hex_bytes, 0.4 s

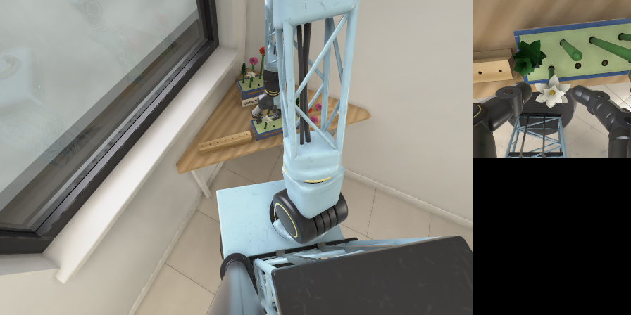R 149 740 559, 4 100 1, 99 -4 16, 49, tips 0 -38 176, 30 99 175, 0 35 178, -30 98 175. Camera 1667, 0 90 43, 100 0 0

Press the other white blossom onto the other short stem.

7EB85170E8008007F29678007B48008008DB75E8008578018008BB778
